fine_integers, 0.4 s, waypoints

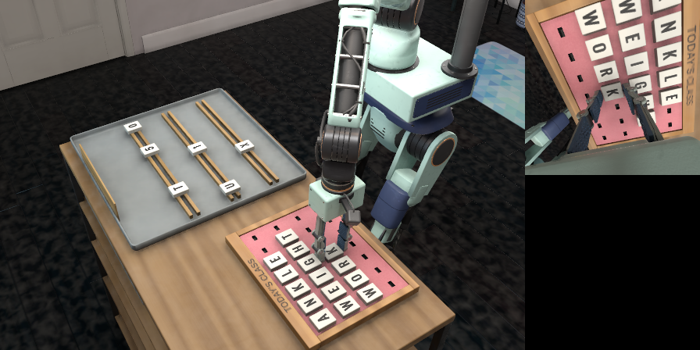R 438 321 41, 0 0 -100, 100 0 0, 47. Base. Camera 976 943 957, -38 -65 -66, -85 52 -1
43796,32089,4143,-22221,-22155,45,4692,0,0,0

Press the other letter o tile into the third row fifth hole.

43900,32059,5017,-22237,-22181,-12,4688,-13,-3,-1
